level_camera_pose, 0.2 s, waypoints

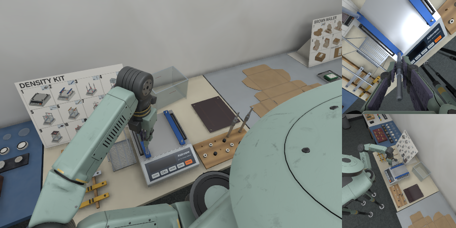R -85 529 340, 0 100 -1, 91 0 -40, 14. Base. Camera 1542, 1 76 65, 100 -1 0
R479632335500600499591500460014 B500500500

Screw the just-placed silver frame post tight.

R479632335500600500521500402009 B499500499
